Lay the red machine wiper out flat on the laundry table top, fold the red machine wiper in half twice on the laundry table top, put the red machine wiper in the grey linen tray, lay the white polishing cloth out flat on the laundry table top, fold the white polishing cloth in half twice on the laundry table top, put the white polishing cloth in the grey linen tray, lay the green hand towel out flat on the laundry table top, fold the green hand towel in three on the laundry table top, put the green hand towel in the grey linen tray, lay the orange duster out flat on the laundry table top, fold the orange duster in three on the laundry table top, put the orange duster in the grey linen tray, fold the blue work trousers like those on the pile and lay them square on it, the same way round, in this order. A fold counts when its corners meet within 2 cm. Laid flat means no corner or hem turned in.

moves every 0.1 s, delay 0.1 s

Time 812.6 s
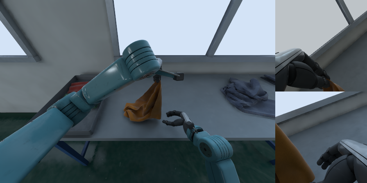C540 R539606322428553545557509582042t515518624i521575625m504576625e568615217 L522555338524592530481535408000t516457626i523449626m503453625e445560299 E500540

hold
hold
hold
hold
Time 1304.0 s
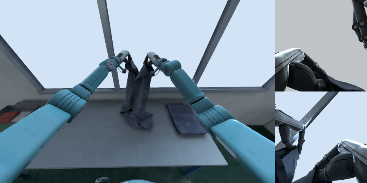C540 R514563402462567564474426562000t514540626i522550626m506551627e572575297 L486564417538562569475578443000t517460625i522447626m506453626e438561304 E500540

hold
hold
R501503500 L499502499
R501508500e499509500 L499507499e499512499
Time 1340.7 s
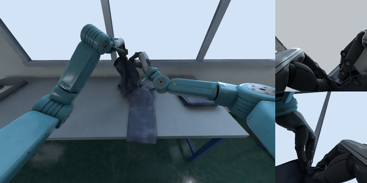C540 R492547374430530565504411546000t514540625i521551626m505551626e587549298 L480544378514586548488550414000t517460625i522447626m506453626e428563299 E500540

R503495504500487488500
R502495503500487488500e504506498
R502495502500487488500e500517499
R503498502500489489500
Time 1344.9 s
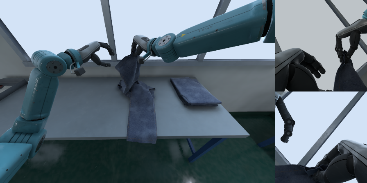C540 R495537374463573558467431565000t514540625i521552626m505551626e574496287 L465541359554563556474575439042t515482624i521424625m504424625e404581281 E500540

Re493492496 L493504494502504496500
hold
L501501501500500500500
hold
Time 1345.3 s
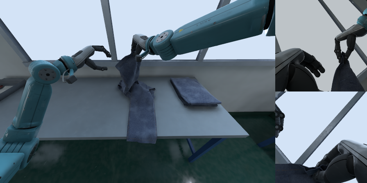C540 R495537374467574558467433567000t514540625i521552626m505551626e570493285 L462543357560559555474579444047t515484624i521422625m504422625e400585274 E500540

L500500500
hold
hold
hold
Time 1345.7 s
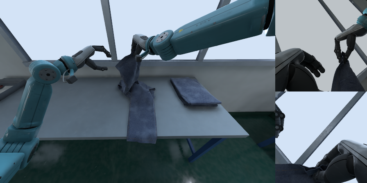C540 R495537374467574558467433567000t514540625i521552626m505551626e570493285 L462543357560559555474579444047t515484624i521422625m504422625e400585275 E500540

hold
hold
hold
hold
hold
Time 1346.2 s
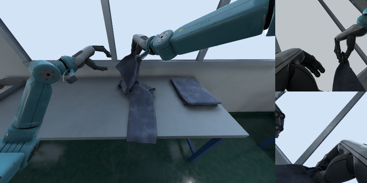C540 R495537374467574558467433567000t514540625i521552626m505551626e570493285 L462543357560559555474579444047t515484624i521422625m504422625e400585275 E500540

hold
hold
hold
hold
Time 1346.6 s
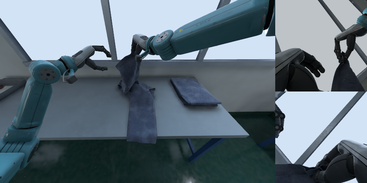C540 R495537374467574558467433567000t514540625i521552626m505551626e570493285 L462543357560559555474579444047t515484624i521422625m504422625e400585275 E500540

hold
hold
hold
hold
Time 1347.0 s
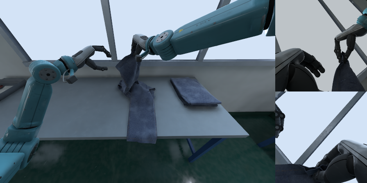C540 R495537374467574558467433567000t514540625i521552626m505551626e570493285 L462543357560559555474579444047t515484624i521422625m504422625e400585275 E500540

hold
R501500498501499500500 L497502501494499496500
R502500497501498500500e511507503 L495503503488499492500t500501500
R502500497501497500500e513508503 L494504504486498491500
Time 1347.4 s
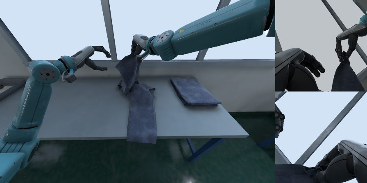C540 R495537373466574558466433566000t514540625i521552626m505551626e572494286 L461543357562560550479575437047t515484624i521422625m504422625e401585275 E500540

R502500498501496501500e512507503 L494504504486498491500i500499500m500499500
R501500497501496501500 L493504504486498491500
R501500496501496501500 L493504503486498490500
R501502497501496500500 L493505503485498491500
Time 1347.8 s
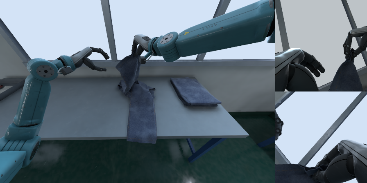C540 R496537372462573558463431563000t514540625i521552626m505551626e577497287 L459545359569560540490563423048t515484624i521422625m504421625e401584276 E500540

R502501498501496500500 L493505504485498491500t500501500i500499500
R502500497501496501500 L493504504486497491500
R502500496501496501500 L493505504486497491500m500499500
R502500497500496501500 L494505504486498491500
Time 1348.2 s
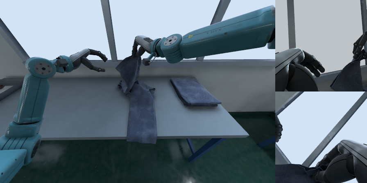C540 R496538371459572557461430560000t514540625i521552626m505551626e580499287 L457547360575558531500548412049t515485624i521421625m504421625e402584277 E500540

R502501498500497501500 L494504504486498490500t500501500
R502501497501497500500 L494504503486498490500
R502501497501496500500 L493505503486498491500i500499500
R502500497501496501500 L494505502486498491500
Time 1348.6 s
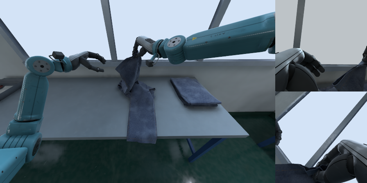C540 R497538370456571555458429557000t514540625i521552626m505551626e584502288 L454549361583552522508528404050t515486624i521421625m504420625e402583278 E500540

R501500497501496501500 L494505503485498491500t500501500m500499500
R501500497501496500500 L494505504485498491500
R501501497501496500500 L494504503487498492500
L496503502492498495500
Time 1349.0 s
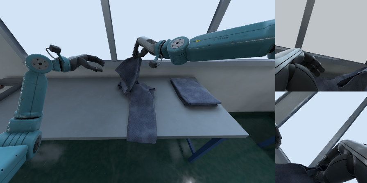C540 R497538369452570553456428554000t514540625i521552626m505551626e588505289 L452551362589544514512506401052t515486624i521420625m504420625e402582279 E500540

L498501501497499498500
hold
hold
hold
hold
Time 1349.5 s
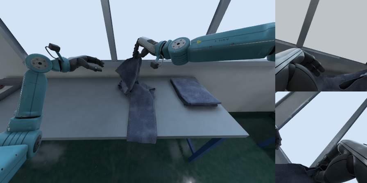C540 R497539368451569553455428553000t514540625i521552626m505551626e589507289 L451551362590542513514500401052t515487624i521420625m504419625e402581279 E500540

hold
hold
hold
hold
hold
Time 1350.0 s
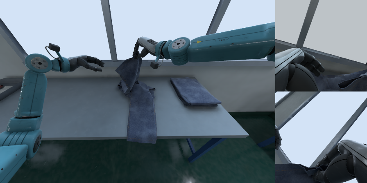C540 R497539368451569553455428553000t514540625i521552626m505551626e589507289 L451551362590542513514501401052t515487624i521420625m504419625e402581279 E500540

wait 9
L509502501499500501500t500498500i500502500m500502500
L517504503497500502500t501495500i500503500
L520505505497500502500t500498500i500502500m500502500
L519505506497500502500t500497500i500502500
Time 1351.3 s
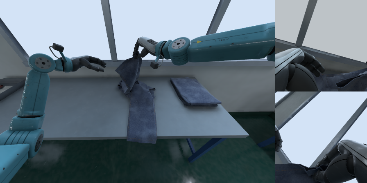C540 R497539368451569553455428553000t514540625i521552626m505551626e589507289 L456552363589544512514498401047t515484624i521422625m504421625e405581281 E500540

L519506505497501502500t501489498i500508499m500504499
L519505504497500502500t500497500i500504500m500505500
L517505503498500501500t500496500i500503500m500502500
L514504502t499502501i500499501m500501501
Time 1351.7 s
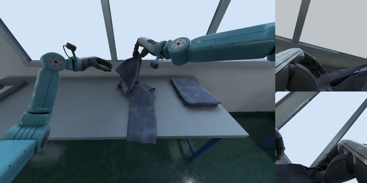C540 R497539368451570553455428553000t514540625i521552626m505551626e589507289 L463554365588547509513495401036t516477623i521428625m504425625e408580284 E500540

L512504501t500500501i500501500
L512504500t500496499i500504499m500503499
L512504499t500501500i500501500m500502500
L513503499t500501500i500499500m500501500
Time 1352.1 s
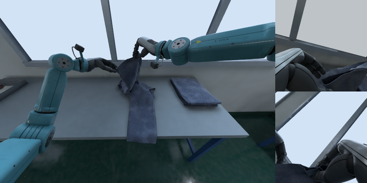C540 R497539368451570553455428553000t514540625i521552626m505551626e589507289 L468556366588547509513494401035t515478624i521429625m504426625e411581285 E500540

L514503500m500501500
L513502500
L508501500
hold
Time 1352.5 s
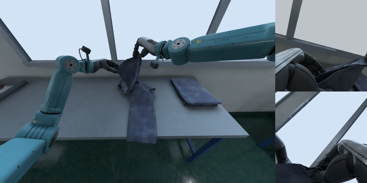C540 R497539368451570553455428553000t514540625i521552626m505551626e589507289 L474557365588547509513494401036t515478624i521428625m504428625e413582285 E500540

hold
Lt500497500i500502500m500502500
Lt500496500i500504500m500504500
Lt500496500
Li500501500m500501500
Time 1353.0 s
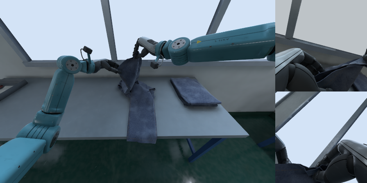C540 R497539368451569553455428553000t514540625i521552626m505551626e589507289 L474557365588547509513494401030t515475624i521430625m504431625e414582285 E500540

Lt500492498i500504499m500502499
Lt500499500i500500501m500501500
Lt500495499i500503500m500502500
Lt501486496i500509498m500505499
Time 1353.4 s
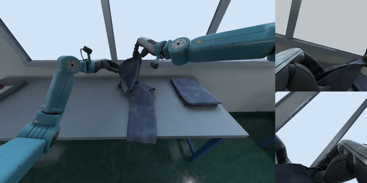C540 R497539368451569553455428553000t514540625i521552626m505551626e589507289 L474557365588547509513494401024t515471624i521432625m504432625e414582285 E500540

Lt503475491i499517494m500509497
Lt502478492i499515495m500509497
Lt501487495m500506498
Lt502487495i500510497m500504499
